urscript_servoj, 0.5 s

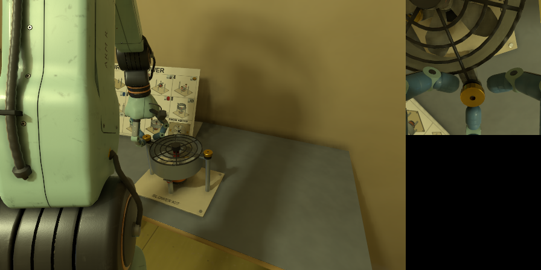R joints -28 17 117 -5 41 -98, 360 199 141, -1 -1 -100, -65 76 0, 34, tips 0 -25 133, 21 12 133, -22 13 133. Torso joints 280. Base. Camera -113 -190 526, 78 34 -53, 39 -92 0
servoj([-0.4940, 0.2957, 2.0343, -0.0957, 0.7087, -1.7170])
rq_move(194)
set_thumb([0.000, -0.025, 0.133])
set_index([0.021, 0.012, 0.133])
set_middle([-0.022, 0.013, 0.133])
set_torso([0.280])
set_base([0.000, 0.000, 0.0000])

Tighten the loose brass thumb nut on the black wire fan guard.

servoj([-0.4956, 0.2937, 2.0384, -0.1003, 0.7041, -2.8246])
set_thumb([0.000, -0.026, 0.133])
set_middle([-0.022, 0.012, 0.133])
